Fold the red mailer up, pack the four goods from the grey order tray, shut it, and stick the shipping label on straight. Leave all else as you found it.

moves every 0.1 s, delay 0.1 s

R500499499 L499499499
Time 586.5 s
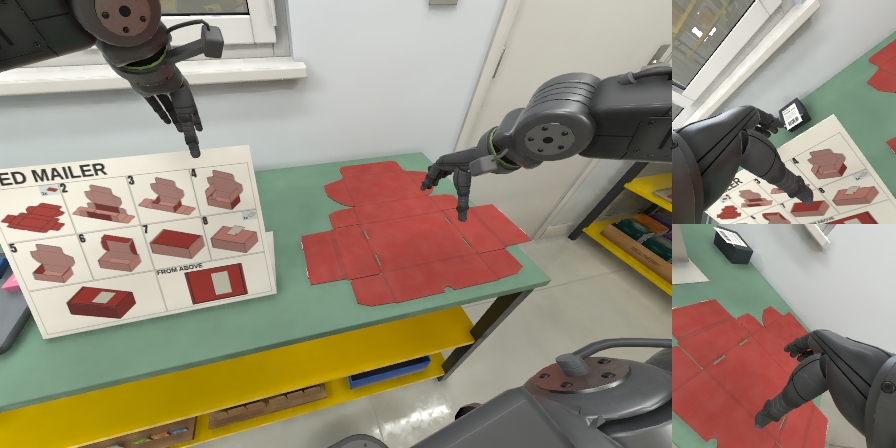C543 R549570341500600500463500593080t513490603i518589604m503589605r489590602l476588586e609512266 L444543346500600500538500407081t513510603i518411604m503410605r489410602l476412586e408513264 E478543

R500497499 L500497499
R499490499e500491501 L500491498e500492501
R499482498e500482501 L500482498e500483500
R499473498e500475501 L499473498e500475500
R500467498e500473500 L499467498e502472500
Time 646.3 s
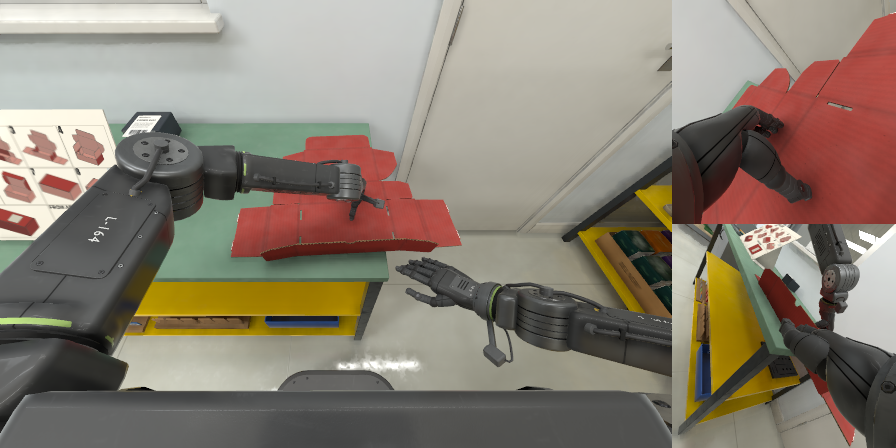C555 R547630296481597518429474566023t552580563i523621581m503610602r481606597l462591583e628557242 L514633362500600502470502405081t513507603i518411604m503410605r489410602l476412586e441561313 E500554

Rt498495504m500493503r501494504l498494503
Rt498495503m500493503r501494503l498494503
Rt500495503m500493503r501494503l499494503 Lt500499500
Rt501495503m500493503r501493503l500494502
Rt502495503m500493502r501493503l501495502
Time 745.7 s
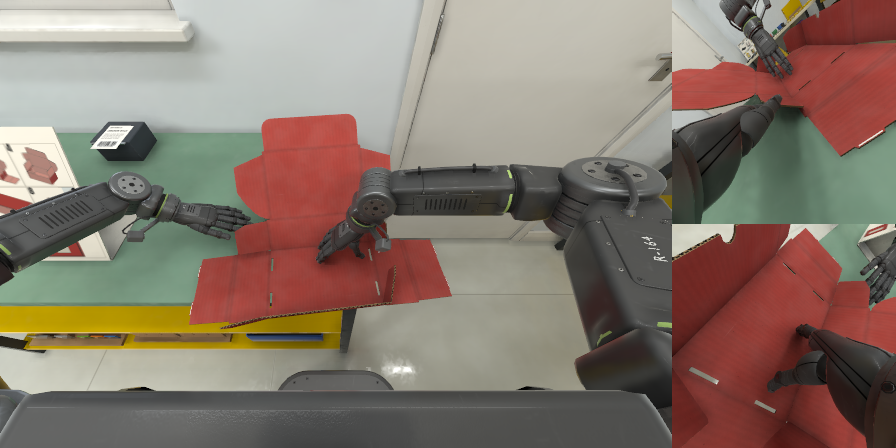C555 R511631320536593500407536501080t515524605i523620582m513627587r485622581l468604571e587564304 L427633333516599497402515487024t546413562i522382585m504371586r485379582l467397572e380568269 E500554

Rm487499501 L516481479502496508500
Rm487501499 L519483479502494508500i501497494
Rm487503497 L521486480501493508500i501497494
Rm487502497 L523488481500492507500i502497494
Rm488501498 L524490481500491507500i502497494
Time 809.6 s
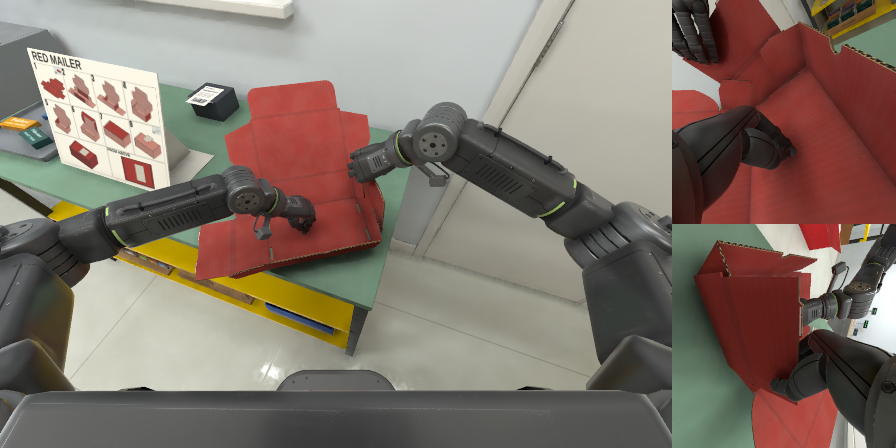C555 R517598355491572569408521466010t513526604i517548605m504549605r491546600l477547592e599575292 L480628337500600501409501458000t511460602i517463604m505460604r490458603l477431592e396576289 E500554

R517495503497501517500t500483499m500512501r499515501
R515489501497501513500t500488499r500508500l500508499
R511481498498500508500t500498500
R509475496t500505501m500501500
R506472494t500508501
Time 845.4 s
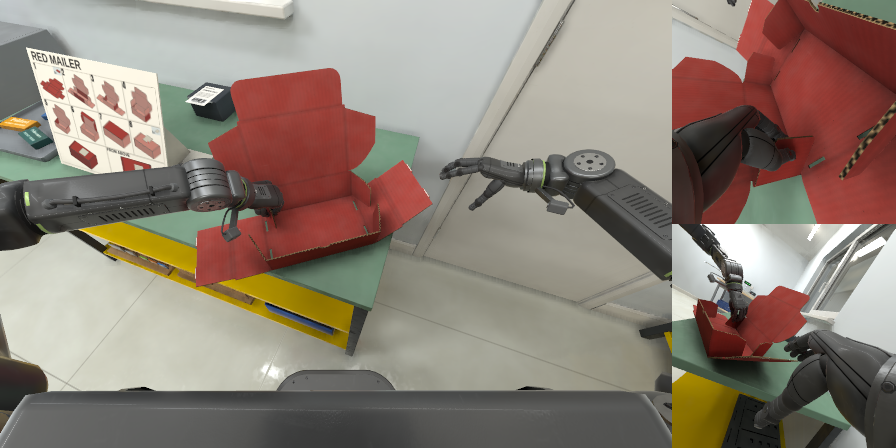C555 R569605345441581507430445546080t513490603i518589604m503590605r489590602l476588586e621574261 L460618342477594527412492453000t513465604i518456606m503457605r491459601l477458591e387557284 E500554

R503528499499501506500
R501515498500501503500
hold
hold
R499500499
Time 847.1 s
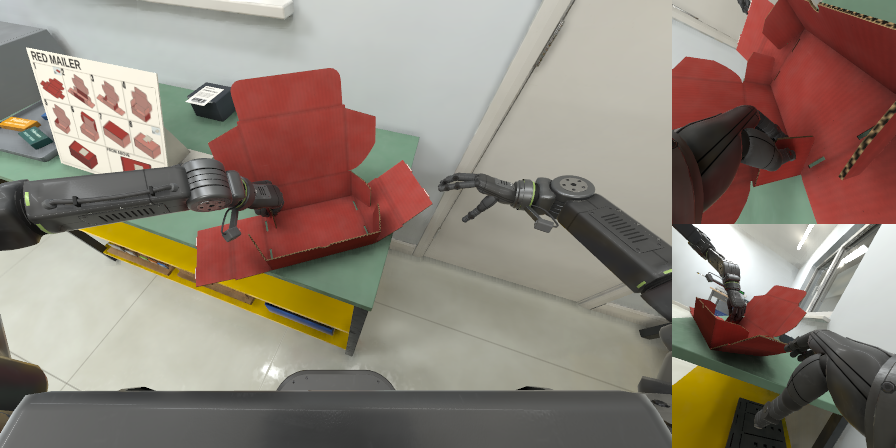C555 R570613345435576507435440547080t513490603i518589604m503590605r489590602l476588586e618581261 L460618342477594527412492453000t513465604i518456606m503457605r490458601l477458591e387557284 E500554

hold
hold
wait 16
R496503500
R491507501500499500500
R485513504
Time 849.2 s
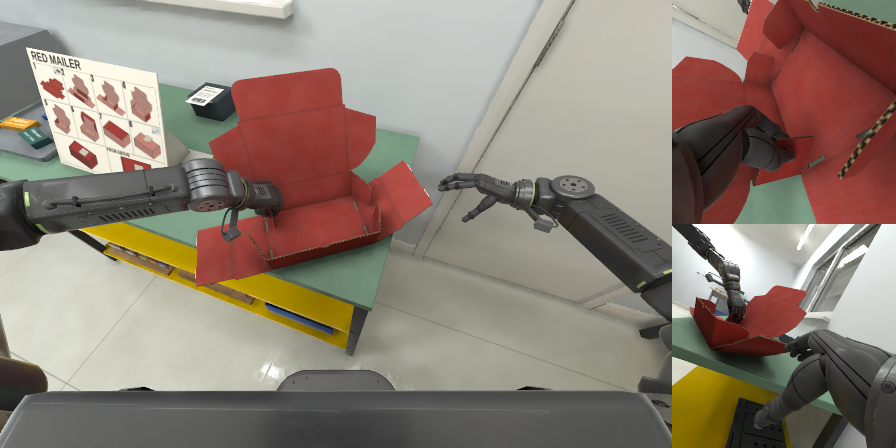C555 R569614345435576507435440547080t513490603i518589604m503590605r489590602l476588586e618582261 L460618342477594527412492453000t513465604i518456606m503457605r489458601l477458591e387557284 E500554

R481516506500499500500 Lt501466480i497524487r501503499
R478518506500499500500
R477516505500498499500
R478505502501496496500
R479492500503493493500
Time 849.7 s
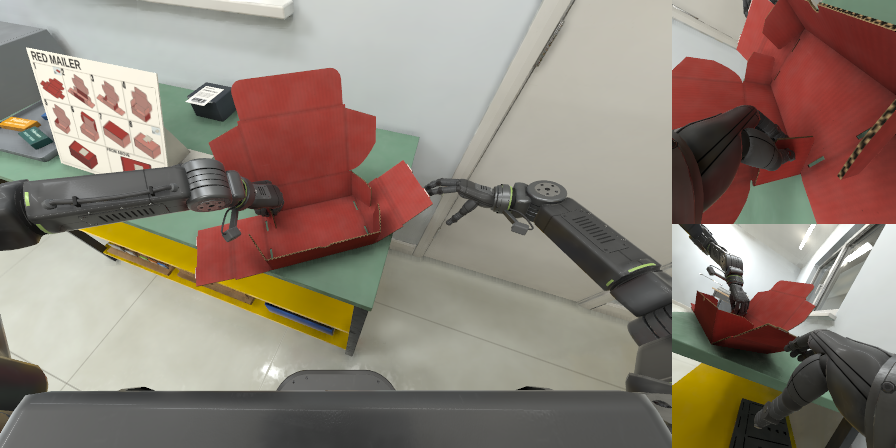C555 R562620348435576506434440546080t513490603i518589604m503590605r489590602l476588586e614587265 L460618342477594527412492453000t513465604i518456606m503456605r490458601l477458591e387557284 E500554

R480482498504491491500 Li497525486
R482476498505490490500
R483475498505489489500
R483475498505489489500e500484516
R483478498505489488500
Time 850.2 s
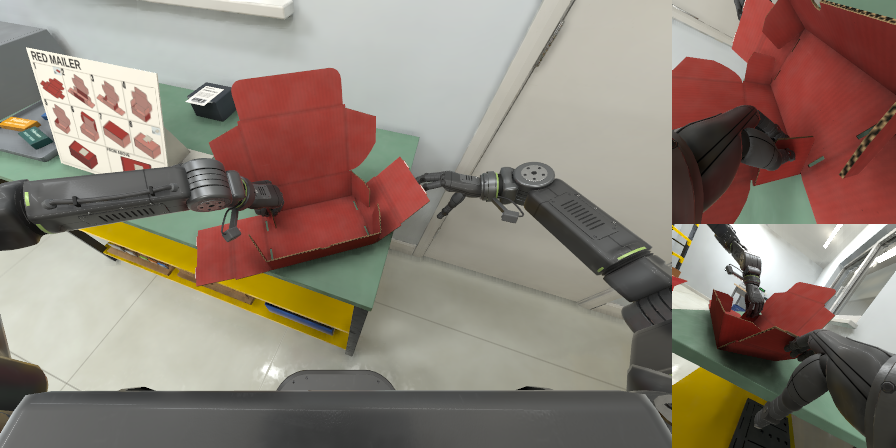C555 R554615347445583502422447534080t513490603i518589604m503590605r489590602l476588586e613584269 L460618342477594527412492453000t512465604i518456606m503456605r490458601l477458591e387557284 E500554

R483480498506489488500
R484482498506488488500
R484482499506488488500
R484483499506488488500
R484484499506489488500
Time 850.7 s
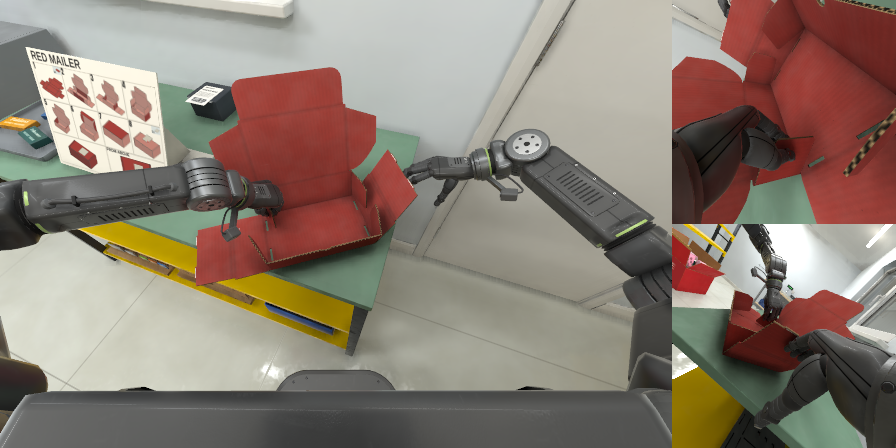C555 R547606347460592501410460516080t513490603i518589604m503590605r489590602l476588586e612578276 L460618342477594527412492453000t512465604i518456606m503456605r490458601l477458591e387556284 E500554

R483485498507489488500
R482486498508489489500
R481488498508488489500
R480490498508488489500e490487518
R479490497509489489500e491482517
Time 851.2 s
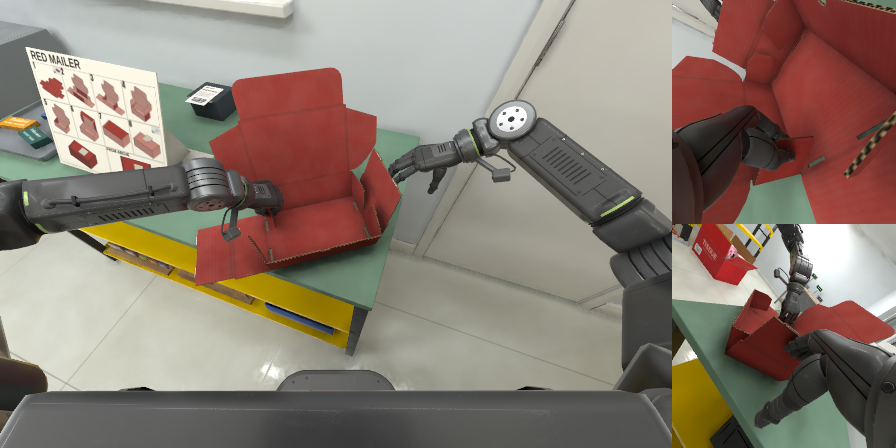C555 R541601347476597506403476497080t513490603i518589604m503589605r489590602l476588586e608574283 L460618342477594527412492453000t512465604i518456606m503456605r490457601l477458591e387556284 E500554

R479490496509489490500e492479516
R483491496507491491500
R487493497505493493500e494486511
R492496498503496496500m500501499
Rm500502499 Lm501507496r500502499
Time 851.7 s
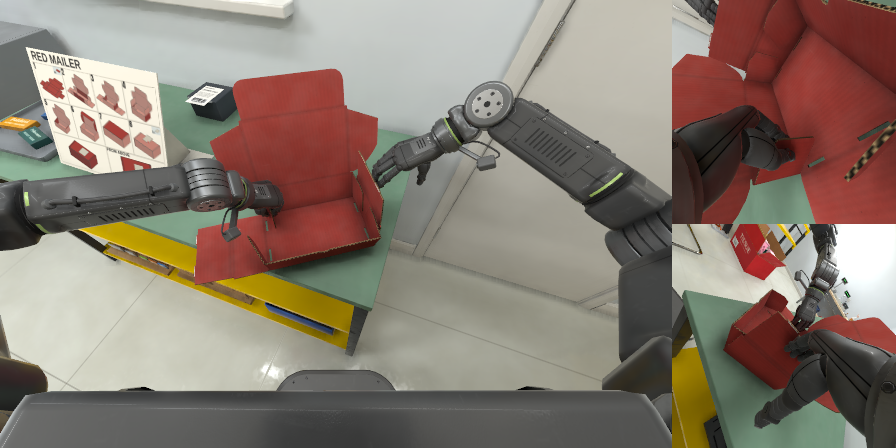C555 R533597346489598514402491481080t513490603i518589604m503589605r489590602l476588586e605567289 L460618342477594527412492453000t512465604i518456606m503456605r490457601l477458591e387557284 E500554

R499498499501499500500
Rm500502500
R500499499
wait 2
L500501498501500500500
L501501497503500501500
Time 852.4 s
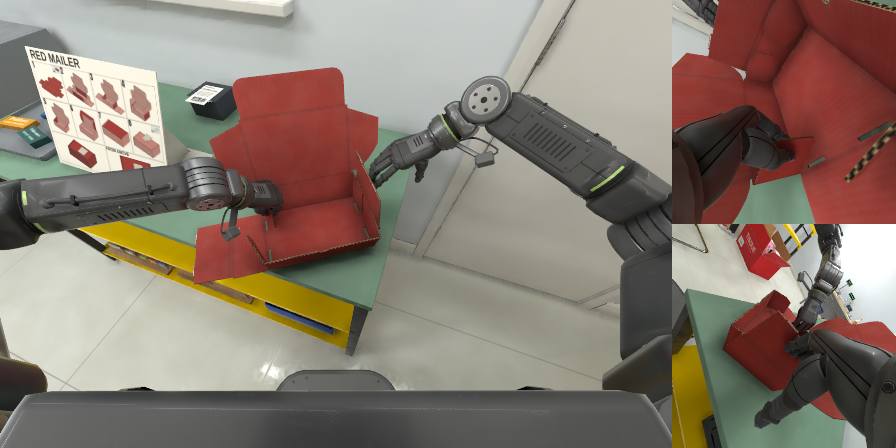C555 R532596346490598515403493479080t513490603i518589604m503590605r489590602l476588586e605565290 L460618342477594527412492453000t512465604i518456606m504456605r490457601l477458591e387556284 E500554

L501503496506500502500
L502504495508500502500
L501504495509500502500
L501504495509500502500
L501504495508500502500
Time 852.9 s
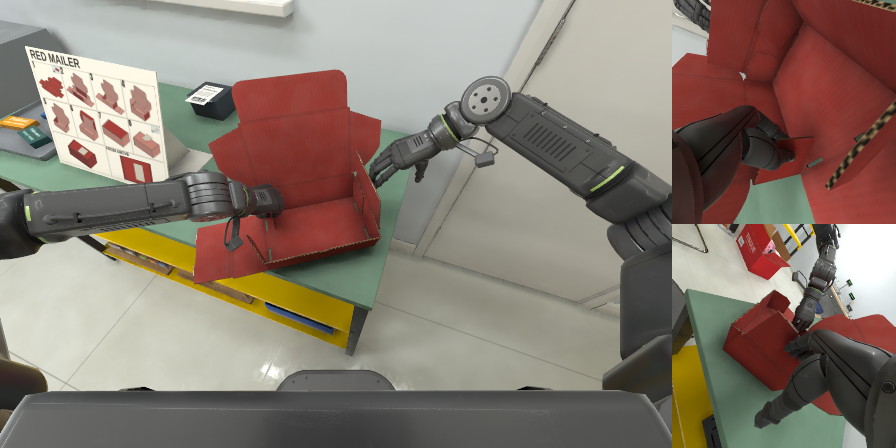C555 R532596346489598515403493479080t513490603i518589604m503590605r489590602l476588586e605565290 L460619341475590536412495452000t512465604i518456606m504456605r490457601l477458591e386558283 E500554

L501504496506500502500
Rm501500500 L501502497504500501500
hold
Lt502467480i497525485m500508496l501501500
hold
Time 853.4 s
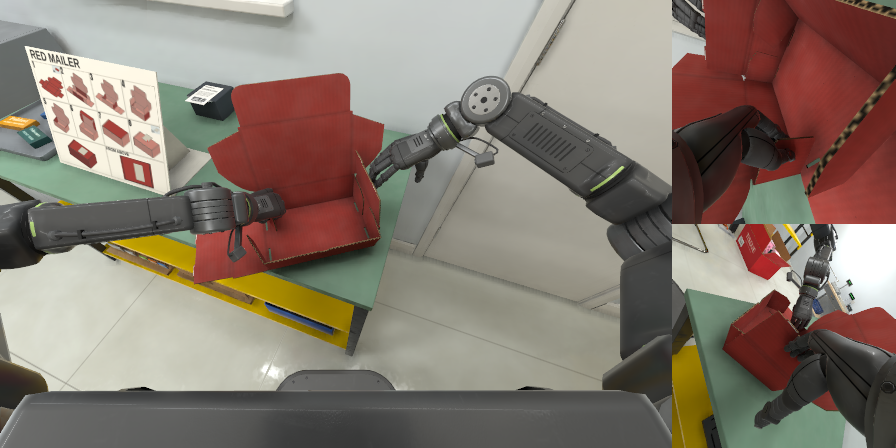C555 R532596346490598515403493479080t513490603i518589604m504590605r489590602l476588586e605565290 L461619340474587542413497451000t512465604i518456606m504456605r490457601l477458591e386561282 E500554

hold
hold
Rm499500500
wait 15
Rm501500500
hold
hold
hold
Rm500501500 Lt503467480i497525485r501502500l501502499
R498501497500500501500
R495502496499500503500
R491504494499500505500
R489504493499500506500 L500501498501500500500
R488505492499500507500
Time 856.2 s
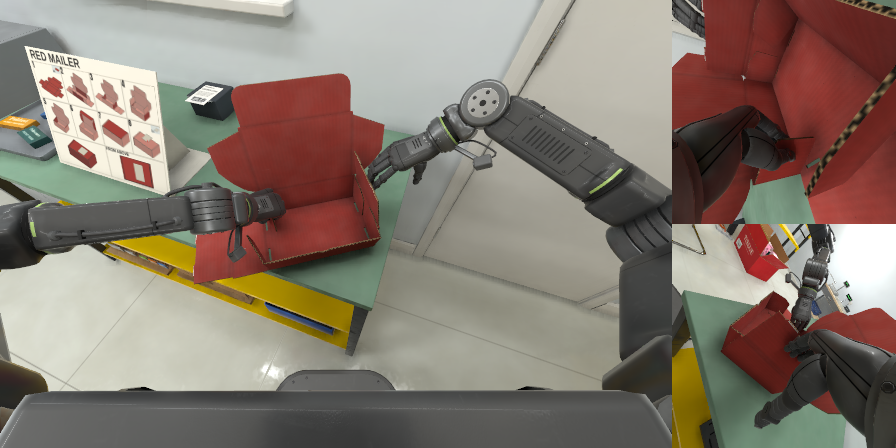C555 R531597345487598514403490479080t513490603i518589604m504589606r489590602l476588586e605566290 L461619340473587542413497452000t513466604i518456606m505457605r490457602l478459591e386561282 E500554

R488506492499500508500m500501500 L500501498501500501500
R488508493498500509500
R487510494498500509500 L500501499501500500500
R487511495498499510500m499500500 L501501499501500500500
R488512496499499510500i500503499
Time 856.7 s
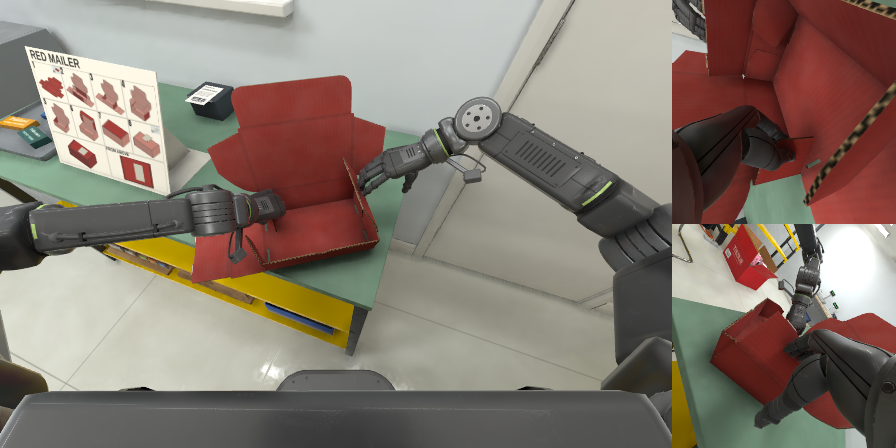C555 R526600343475596512405478479080t513490603i518587605m504590606r489590602l476588586e605571288 L460620340473586543413497451000t513466604i518456606m505457605r490457602l478459591e385561282 E500554

R490511497499499509500
R492509498499499506500i499504498m500501499
R495505498499499504500
L500501498
Ri500503499
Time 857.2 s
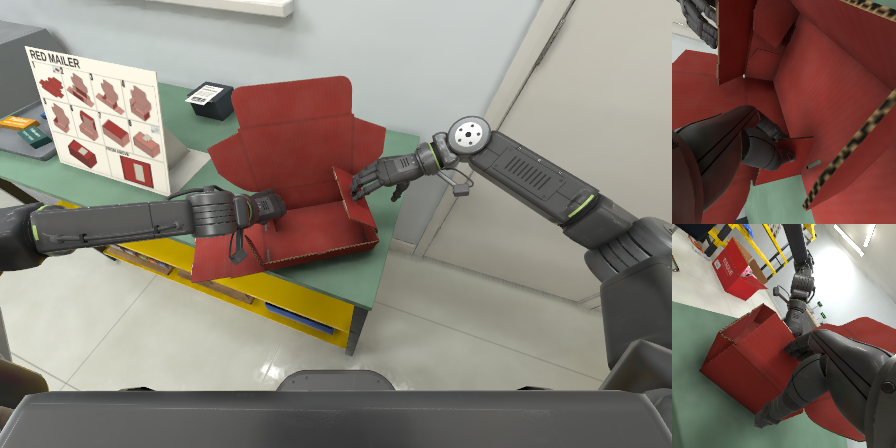C555 R521604342464593510408467478080t513490603i517588604m503589605r489590602l476588586e604576287 L461620340473586544413497451000t513466604i518456606m505457605r490458602l478459591e386562282 E500554

R499500499i501500500
Ri501498501
Ri501497501
Ri501495502
Ri501494502
Ri501493502
Ri500493502m500500501
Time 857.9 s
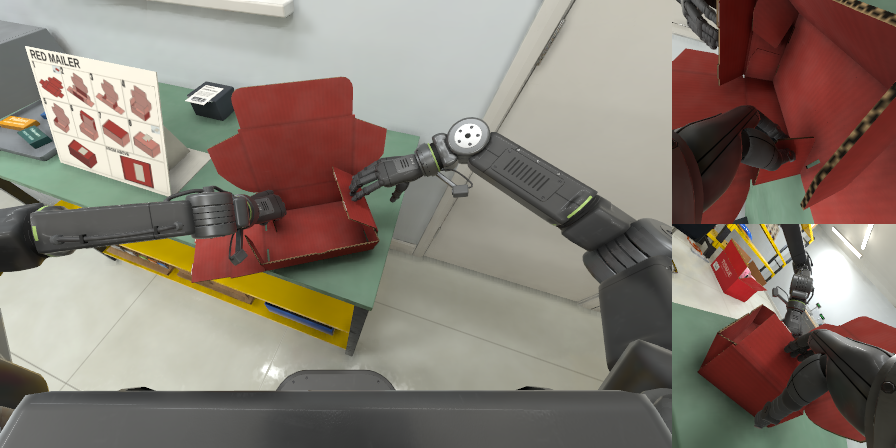C555 R521604342463592510409466478080t513489603i517587605m503590605r489590602l476588586e604576287 L461620340473586544413497451000t513466604i518456606m505457605r490458602l478459591e386562282 E500554

Ri500494501
Ri500495501
Ri500501500
Ri500507499
Ri500508498
hold
Ri500502499m501499500
hold
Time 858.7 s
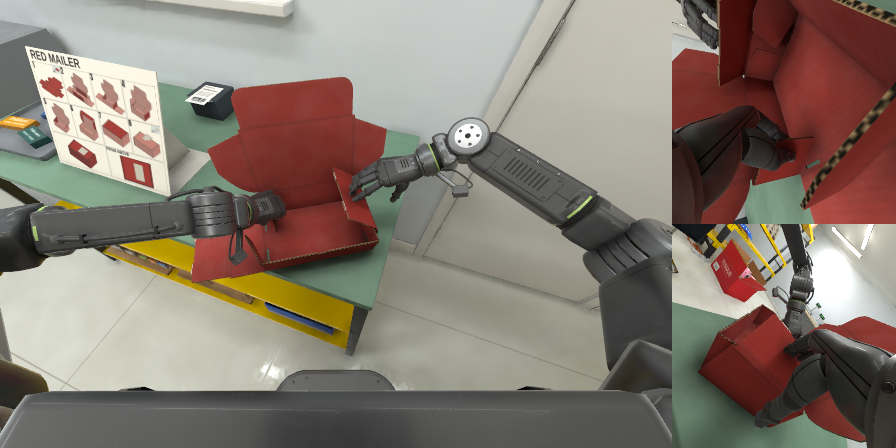C555 R521604342463592510409466478080t513490603i517586605m503590605r489590602l476588586e604576287 L461620340473586544413497451000t513466604i518456606m505457605r490458602l478459591e386562282 E500554

Rm501498500
hold
hold
Lt504466480m499507497r500502499
hold
hold
Lm500505498
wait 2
R498501499t500508501i500499500m500495500r500497500l500498501
R497503499500500501500t500510501i500497500m500490500r500491500l500494503
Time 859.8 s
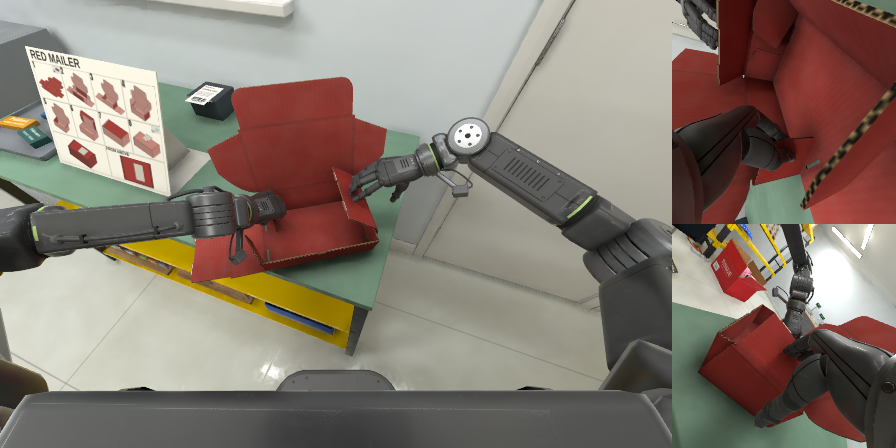C555 R521604342463592510409466478080t513490603i517586605m503590605r489590602l476588586e604576287 L461620340473586544413497451000t513466604i518456606m503457605r490458602l478459591e386562282 E500554

R494505498500500502500i500498500m500494501r500489500l500496502
R492506498500500503500m500494500r500495500l500496502
R491507498500499503500i500500499m500496500r500497500
R490507498499499503500i500502499
R490507498499499503500t500504500i500506498m500499500e495504502
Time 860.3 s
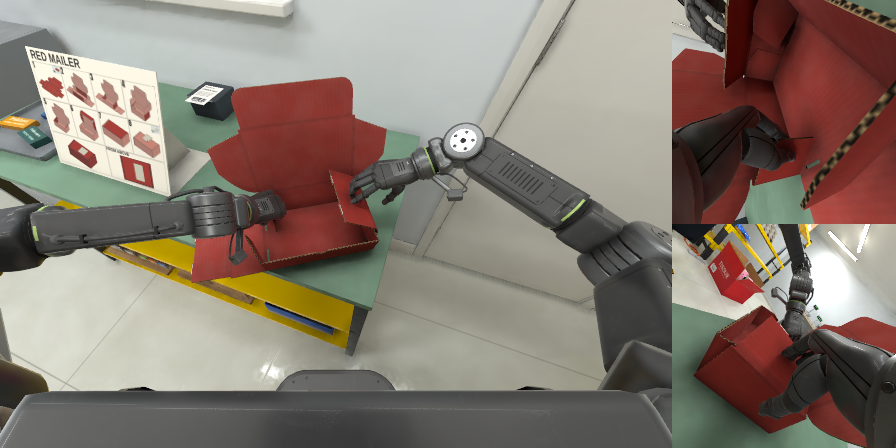C555 R519606341460591509410463478068t513500604i517580607m504580605r489581602l477580590e602578287 L461620340473586544413497451000t513466604i518456606m503457605r490458602l478459591e386562282 E500554

R490507498500500503500t500512501i500502499m500499500r500499500
R491508498500500503500t500519500i500498500m500496500
R492509497t500497500i501502498m500500501
R493510498500500501500i501502496m500501500
R494511498500500501500i501505495
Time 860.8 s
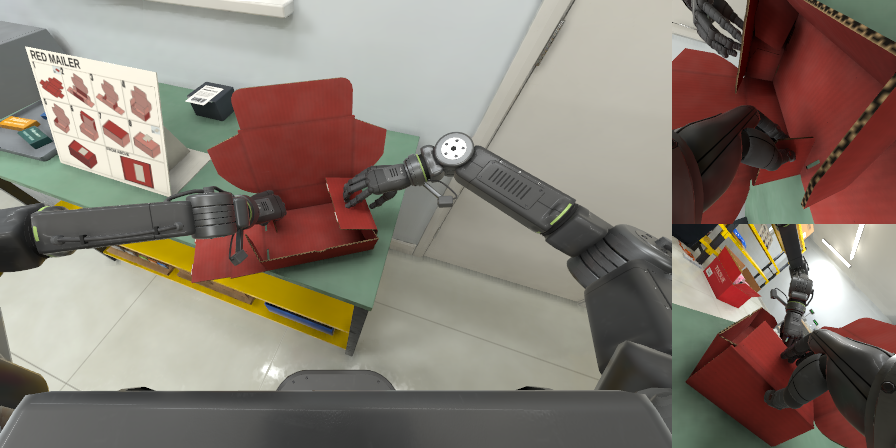C555 R515609341455589508412458478051t513512605i517576608m504577605r490579602l477580590e601581288 L461620340473586544413497451000t513466604i518456606m503457605r490458602l478459591e386562282 E500554

R495510498i501504496
R496509498
R497507498i500500501
Ri500498502
Ri500498503m500501502
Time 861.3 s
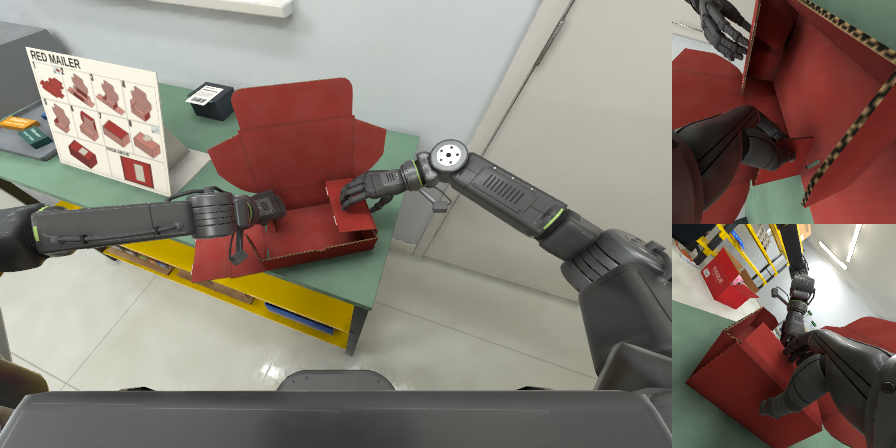C555 R513611340454588508413456478066t513500604i518581603m503578604r490579602l477580590e600583287 L461620340473586544413497451000t513466604i518456606m503457605r490458602l478459591e386562282 E500554

Lt504467480l499501500
Ri500498501m501501502
Ri500497501
Rt500502500m501499501r500498500l500499500 Ll501502499
R499504499500500497500t500506500i500494500m500496500r500495500l500496502
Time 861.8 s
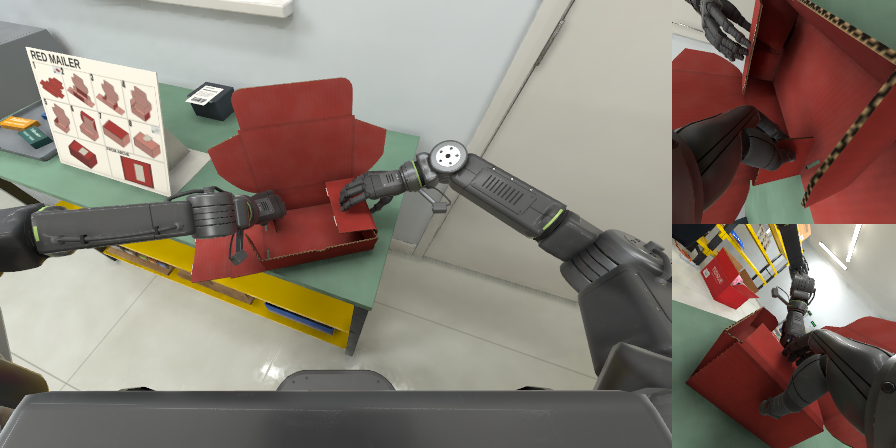C555 R513611340453588508413456478067t513500604i518580605m503580606r490579602l477580590e600583287 L461620340473586544413497451000t513466604i518456606m503457605r490458602l477459591e386562282 E500554

R500504499500500495500i500495500m500491499r500495500l500495502
R502506499501499492500t500505500r500495500l500495501
R503508500501499489500t500503500i500493501m500495500r500496500
R503510500501500486500
R502511500501500485500m501495500
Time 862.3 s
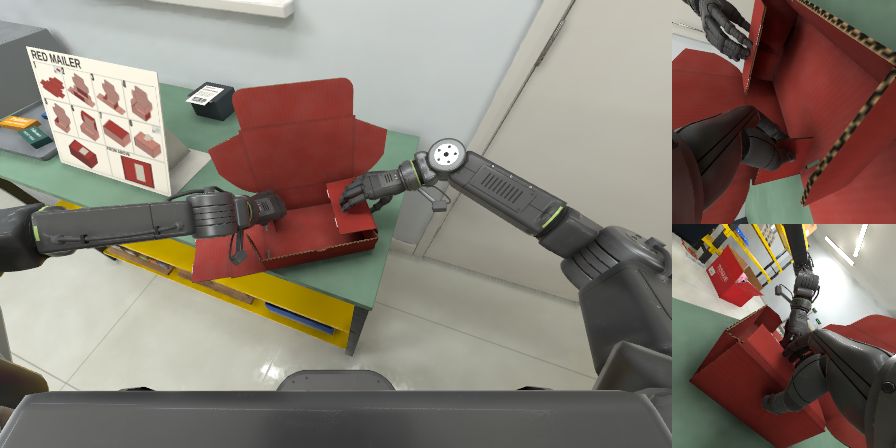C555 R514612340459591508411461477060t513507604i517579605m502579605r490573602l477573592e600582289 L461620340473586544413497452000t513466604i518456606m503457606r490458602l477459591e386562282 E500554

R501514500501501484500i501493500
R499517500501501484500m501494501
R499520500501501484500i501491501
R498521500501500485500i501489502
Rt500503500i501492502m501497502r500501500l500501500 L501501500500500500500
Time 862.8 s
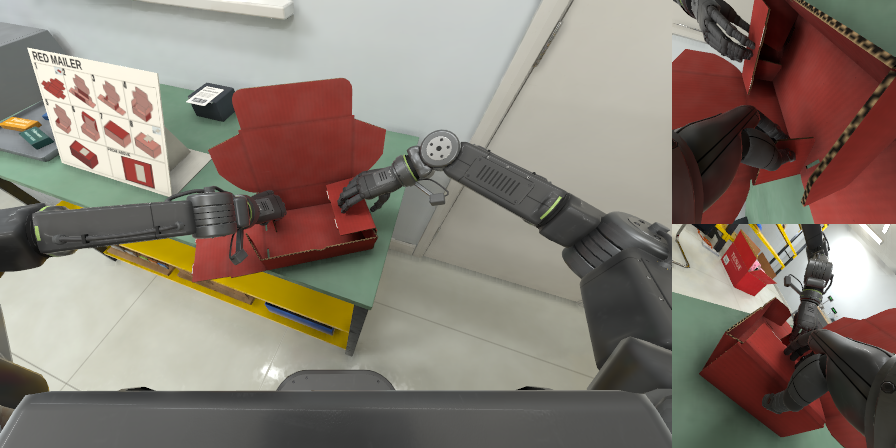C555 R514612341473596510406476477062t513507604i517583603m502583604r490572602l477573592e598577292 L460620341473586544413497451000t513466604i518456606m503457606r490457602l477459591e386562283 E500554

R498523500t500514499i501486502m501493502
R499501502500500500500t501518498i501483502m502492502l500501500 L499501501
Rt500509499i501485502l500501500 L499501501
Rt500494501i501490502r500502500l500502500
Rt499489500i500494501r500503500
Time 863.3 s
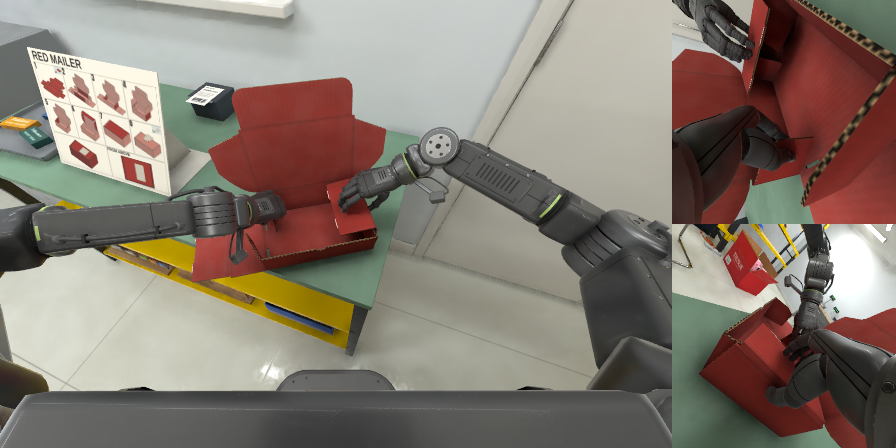C555 R514611341473596509406475477052t514516604i517580604m503581605r490573602l477574592e598577292 L461620340473586544413497452000t513466604i518456606m503457605r490458602l477459591e386562282 E500554

Rt498488500m500494500l500502499
Rt499491500i500494501m500494500 Lt503467481m501505497l502502499
R501504500t500496500i500493501m500493500
Rt500496500i500496501m500496500r500503500l500505498
R504503500500500499500t500492500i500502501m500502501r500508500l499508497
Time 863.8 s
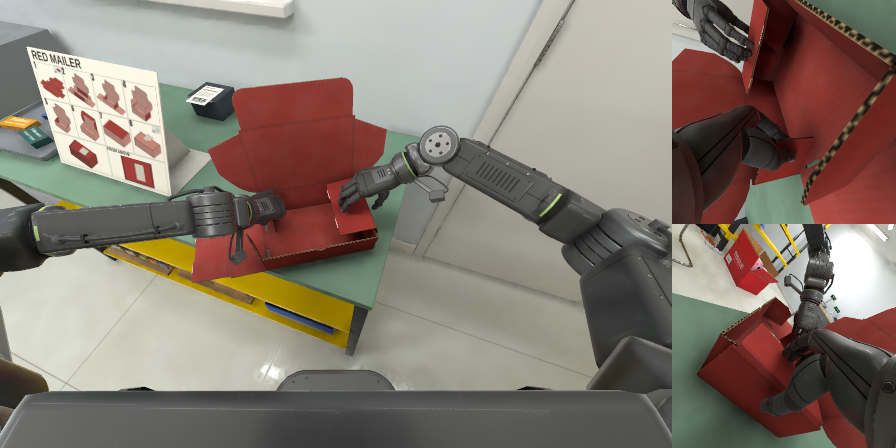C555 R514611341474596509406477477063t513503605i518579605m503579605r489576602l477574592e598577292 L461620340473586544413497452000t513466604i518456606m504457605r490458602l478459591e386562282 E500554

R506502500500500502500t500487499i500505501m500509501r500514500l499512495 Lm500506497
R509500501500500505500i500509499m500511501l499509496
R510497501501500507500i500507498m500510500r500507500l500507496
R510495498501504507500i500505498m500505499
R509493495501508506500m500500499
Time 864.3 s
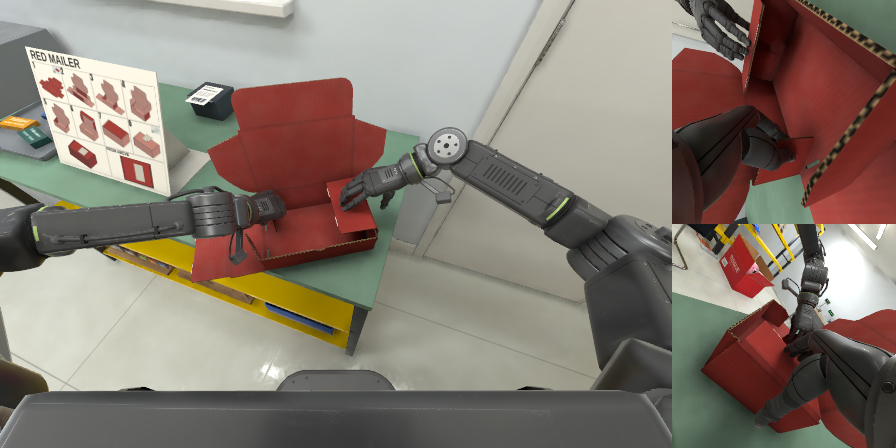C555 R517610341468594510407471477080t513490603i517587605m503591606r489590602l477586587e600578290 L461620340473586544413497452000t513466604i518456606m503457605r490458602l478459591e386562282 E500554

R507494493500510504500
R505496494500510503500i501505498
R502498495
R501499497
hold
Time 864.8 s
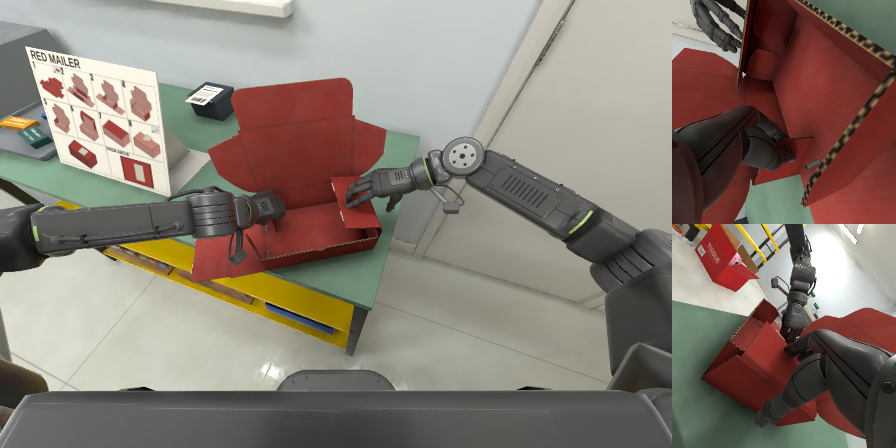C555 R519608339464592514407466488080t513490603i518589604m503590605r489590602l477585587e606578284 L460620340473586544413497452000t513466604i518456606m503457605r490458602l478459591e386562282 E500554

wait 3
R500500500
R501501500
Ll500501500
hold
hold
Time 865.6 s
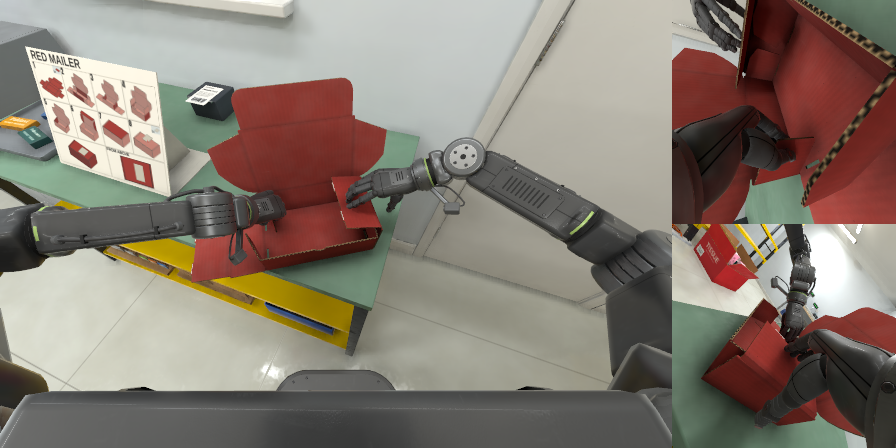C555 R519609339464592514407466488080t513490603i518589604m503590605r489590602l477585587e606578284 L460620340473586544413497452000t513466604i518456606m503457605r490458602l478459591e386562282 E500554

R499501498500503499500
R497501495499507497500 Ll501502499
R496502492499511496500e507490497
R495501490498514494500
R495500490498516493500
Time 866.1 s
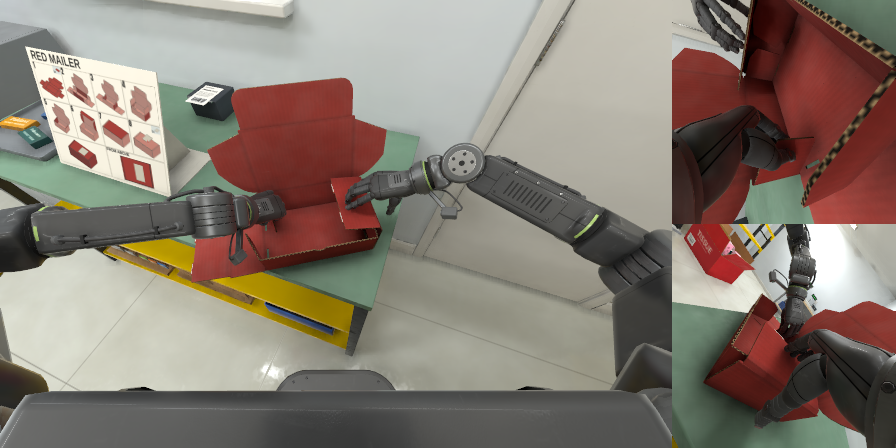C555 R519609338469594516405469497080t513490603i518590604m503590605r489590602l477585587e607577283 L460620340473586544413497452000t513466604i518456606m503457605r490458602l477460591e386562282 E500554

R496499490498517493500
R496497490498517493500
R497496491497517492500
R498496492497516492500
R498496492496516491500
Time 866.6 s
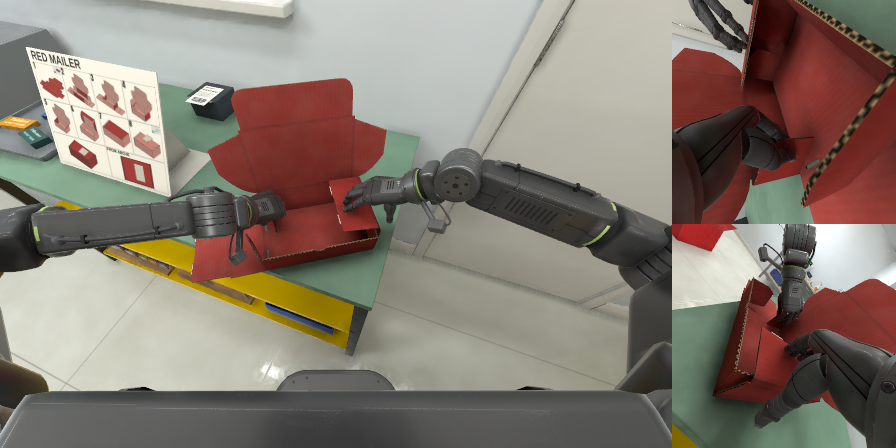C555 R518609334484597518404480522080t513490603i518589604m503590605r489590602l477585587e610572283 L460620340473586544413497452000t513466604i518456606m503457605r490458602l477460591e386562282 E500554

R498496492496516491500i500502499
R498496493497517492500
R497496493497518494500
R497497493498518496500
R496498492498518498500i501503499
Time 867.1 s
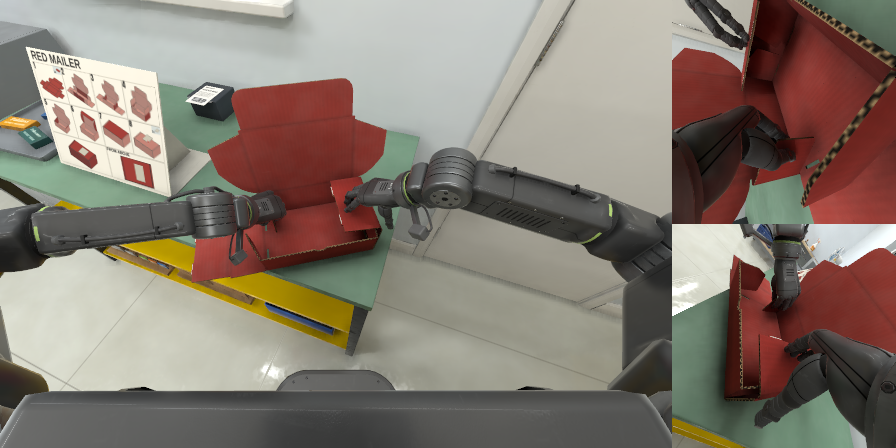C555 R517608331499599515411492545080t513490603i517588604m503590605r489590602l477585587e608571285 L460620340473586544413497452000t513466604i518456606m503457605r490458602l477460591e386562282 E500554

R495499491499519499500
R495499491499519499500
R495499491499519500500
R496501492502516503500i500499500
R496503493505514506500i500498501
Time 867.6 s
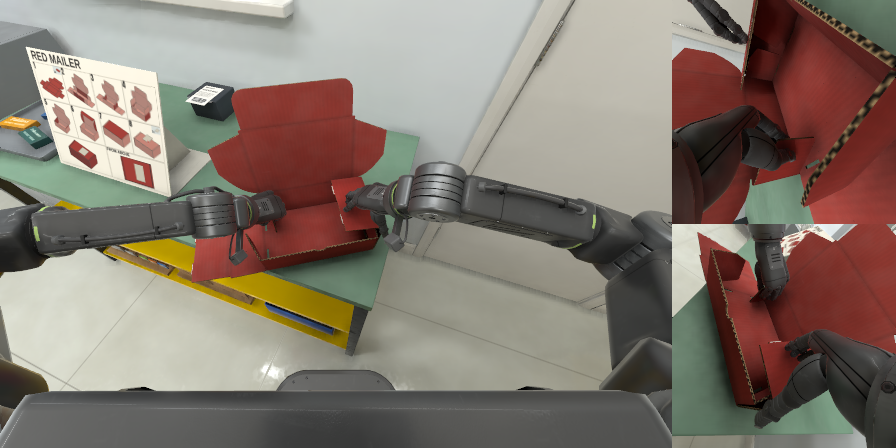C555 R516607328504599513427494568080t513490603i518591603m503590605r489590602l477585587e604573288 L461620340473586544413497452000t513466604i518456606m503457605r490458602l477460591e386562282 E500554

R497505493508513509500
R497507494509512510500
R498508496511508511500i500498501e506516485
R499508498513504510500
R500507499512501509500
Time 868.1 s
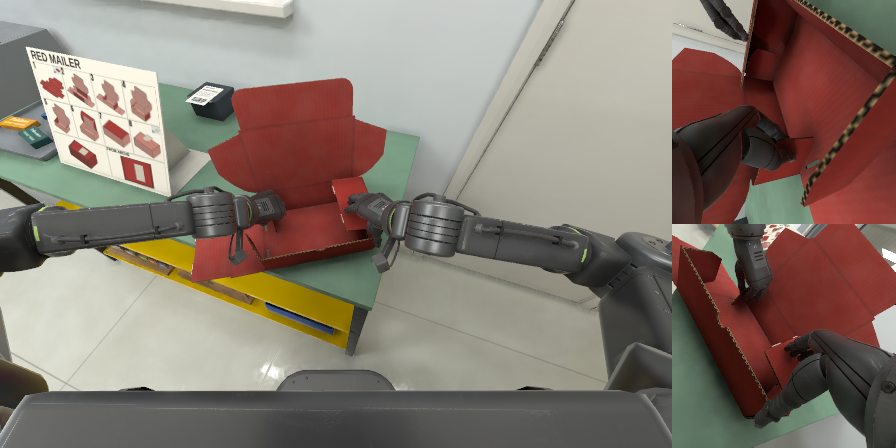C555 R514609326494596526442476578080t513490603i518590604m503590605r489590602l477585587e604580284 L461620340473586544413497452000t513466604i518456606m503457605r490458602l477460591e386562282 E500554

R500505499510499507500
R500504499
R500502499
hold
hold
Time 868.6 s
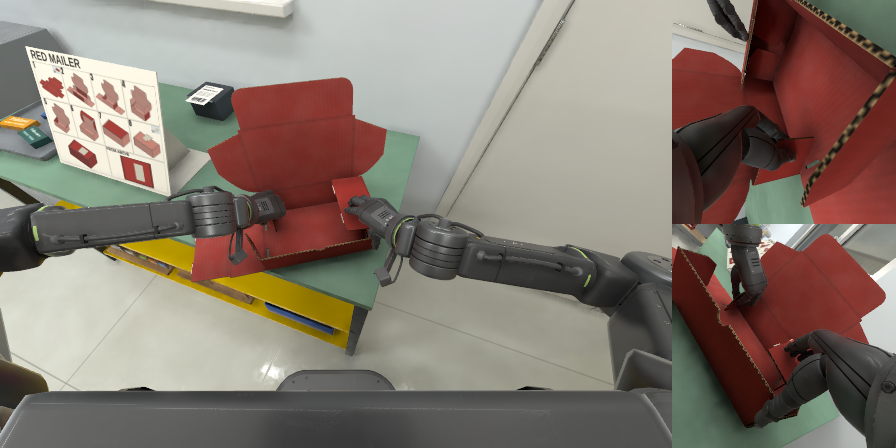C555 R514611326486592536444463574080t513490603i518589604m503590605r489590602l477586587e607583279 L460620340473586544413497452000t513466604i518456606m503457605r490458602l477460591e386562282 E500554

Rt501505501 Lt502467480l502503499
Rt503516501
Rt503516501
Rt502514500
Rt502514499
Rt502516498
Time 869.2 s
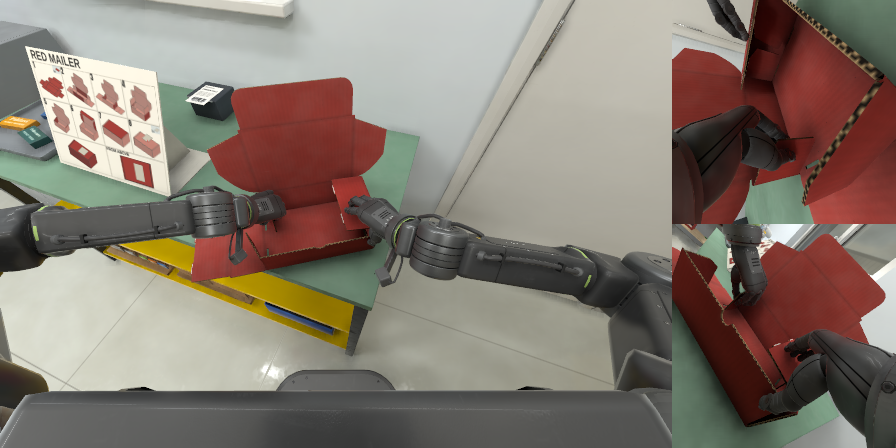C555 R514611326486592536444463574071t515505605i518589604m503590605r489590602l477586587e607583279 L460620340473586544413497452000t512466604i518457606m503457605r490458602l478460591e386562282 E500554

Rt502517497l499502499
hold
Rt501502500
hold
hold
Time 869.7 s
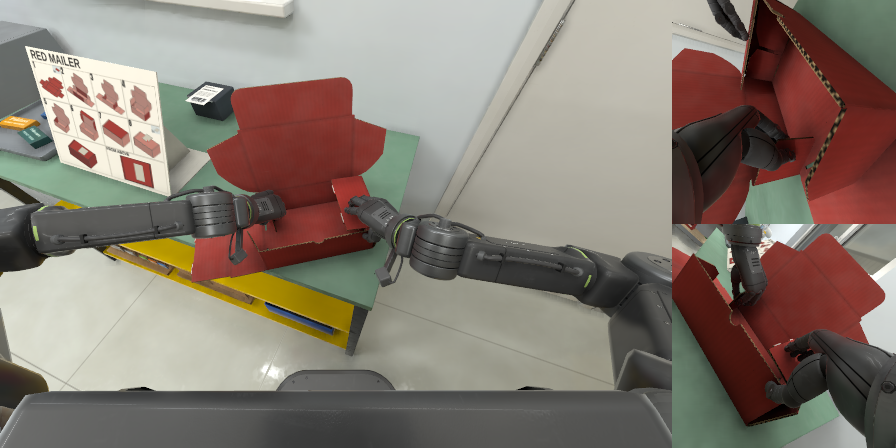C555 R514611326486592536444463574057t518520603i518589604m503590605r489590602l476588586e607583279 L460620340473586544413497452000t512466604i518457606m503457605r490458602l478460591e386562282 E500554

Rt498489502
Rt498490501
Rt499493501
hold
hold
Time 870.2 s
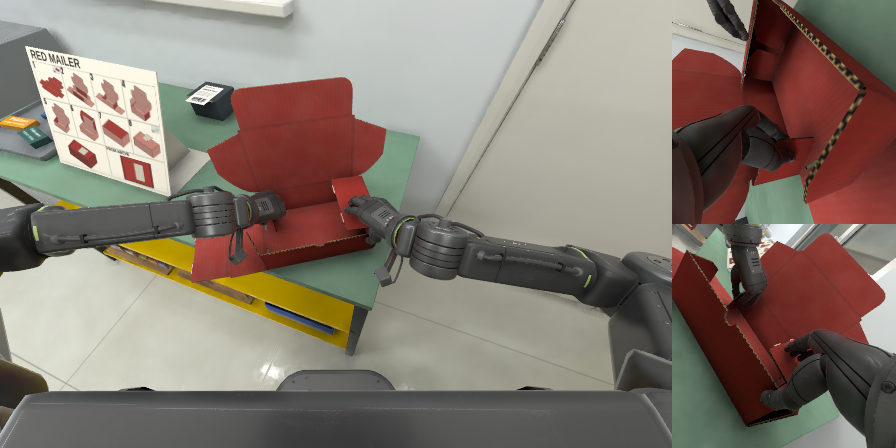C555 R514611326486592536444463574067t516509605i518589604m503590605r489590602l476588586e607583279 L460620340473586544413497452000t512466604i518457606m503457605r490458602l478460591e386562282 E500554

Rt500497500
Rt498487500
Rt497486500
Rt498487499
Rt498489498
Rt499492498
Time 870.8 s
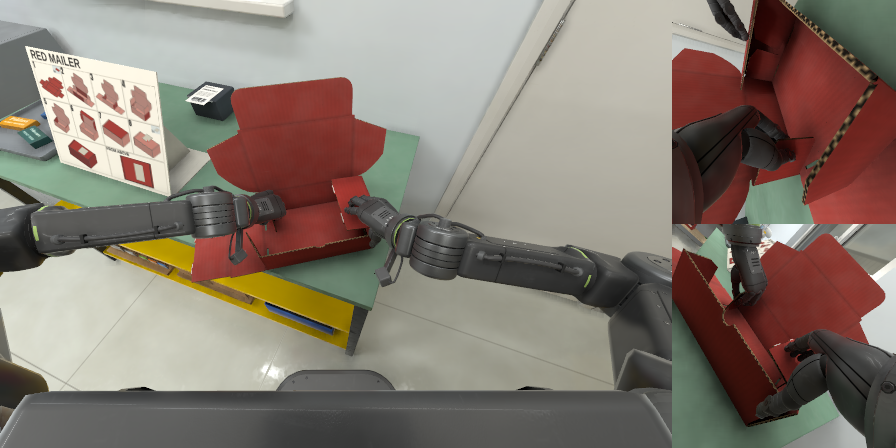C555 R514611326486592536444463574080t514496605i518589604m503590605r489590602l476588586e607583279 L460620340473586544413497452000t512466604i518457606m503457605r490458602l478460591e386562282 E500554

hold
hold
hold
R500499500498500498500
R500497500495500496500
R500495500490500493500
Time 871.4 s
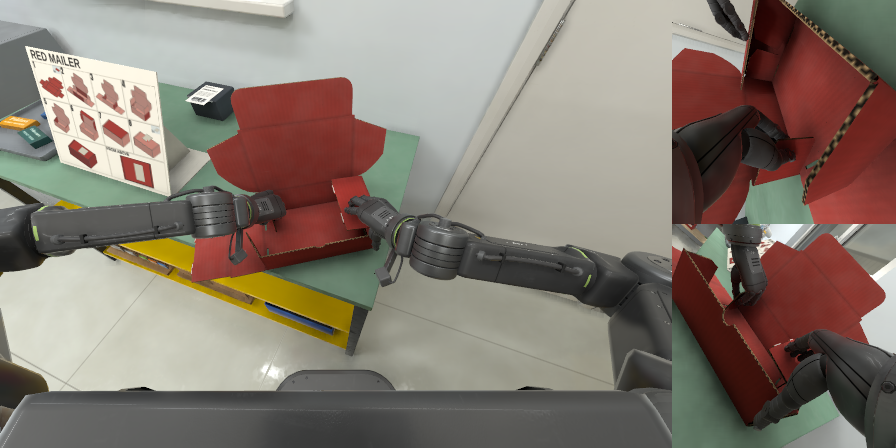C555 R514611326487593535444464574080t513488603i518589604m503590605r489590602l476588586e607583279 L460620340473586544413497452000t512466604i518457606m503457605r490458602l478460591e386562282 E500554

R500493500487499491500
R502492502487496489500
R503491504489491489500
R504492505490488489500
R505493505492486491500
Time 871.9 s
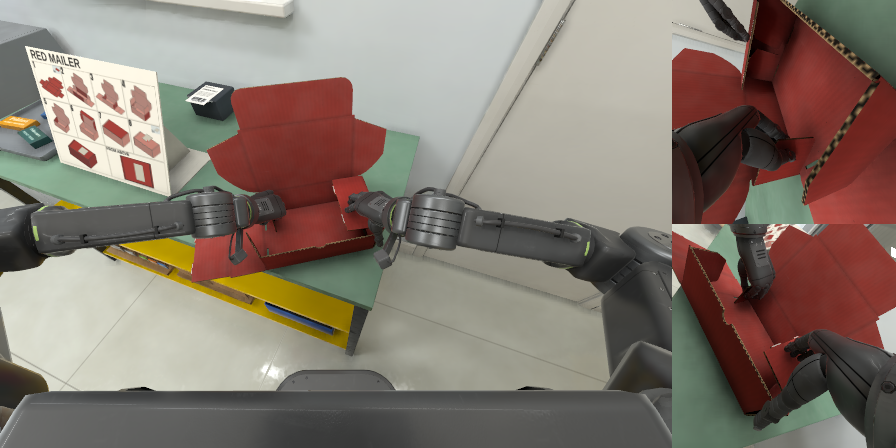C555 R515608327498598520437483576080t513488603i518589604m503590605r489590602l476588586e605577286 L460620340473586544413497452000t512466604i518457606m503457605r490458602l478460591e386562282 E500554

R506495506495484494500
R506497507498482497500
R506499507500481499500
R506500507501480500500
R506500507502481501500
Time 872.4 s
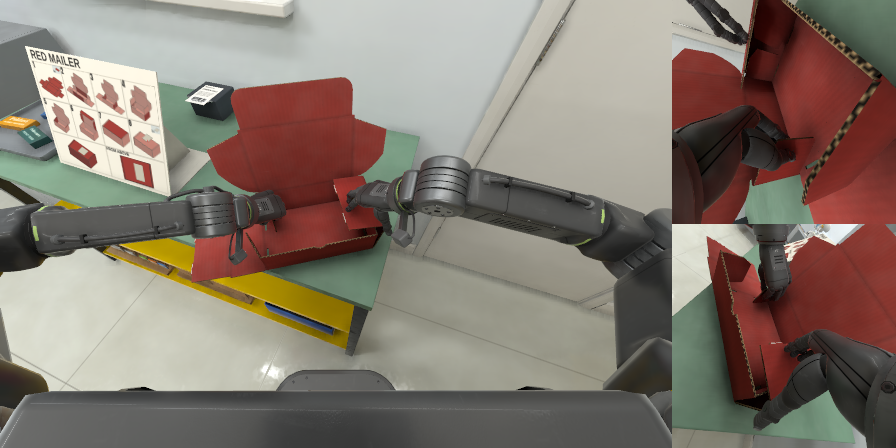C555 R517607329503599513420494559080t513488603i518589604m503590605r489590602l476588586e606571287 L460620340473586544413497452000t512466604i518457606m503457605r490458602l478460591e386562282 E500554

R506501507502481502500e508492494
R505502507503482505500
R504503507503483508500
R503504507503483510500 Lt502467481i497525485m501505498r500501500l501503498
R503505507504484510500
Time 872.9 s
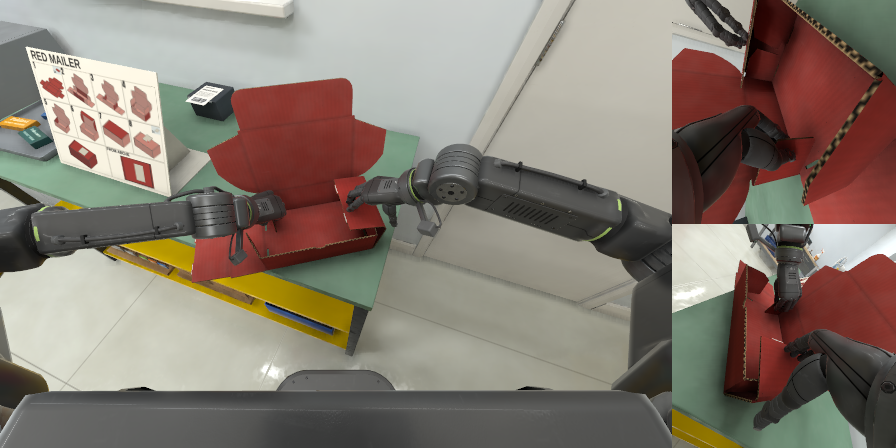C555 R519608333494598516407489534080t513488603i518589604m503590605r489590602l476588586e609569284 L460620340473586544413497452000t512466604i518457606m503457605r490458602l478460591e386562282 E500554

R503505507504484510500
R503505508504484510500
R503505508503484510500
R502504509503483509500
R501504508502483509500
